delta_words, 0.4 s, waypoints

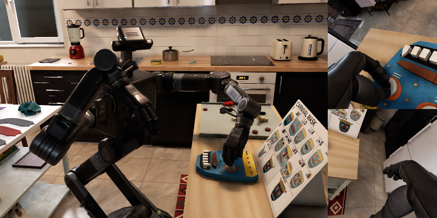R -79 360 827, 0 100 0, 82 0 -57, 96, tips 15 -12 123, 21 106 124, 4 106 125, -13 107 122, -28 104 102. L 246 594 1010, -1 100 -1, 63 1 78, 11, tips 14 -33 124, 24 -59 125, 6 -59 125, -11 -43 56, -22 -42 51. Base. Camera 651, -1 34 94, 100 3 0

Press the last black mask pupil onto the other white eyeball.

R right 0 L down 4 close 11t500492498i500503499m500504498r500500500l500500500 B500500500
